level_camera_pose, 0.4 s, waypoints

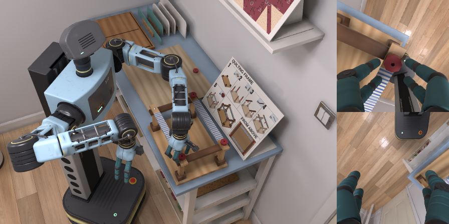R -125 1122 700, 0 100 0, 36 0 93, 112, tips 19 -66 131, 19 66 131, -19 66 131, -19 -66 131. L 60 1249 830, 0 100 0, -65 0 -76, 42, tips 19 29 131, 19 -29 131, -19 -29 131, -19 29 131. Base. Camera 2259, 1 76 65, 100 -1 0
R469781425500600500536500593112t500500500i500500500m500500500r500500500 L515812457500600500435500424042t500500500i500500500m500500500r500500500 B500500500

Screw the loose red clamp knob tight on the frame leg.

R469780425500600500536500593112 L514812456500600500469500405043
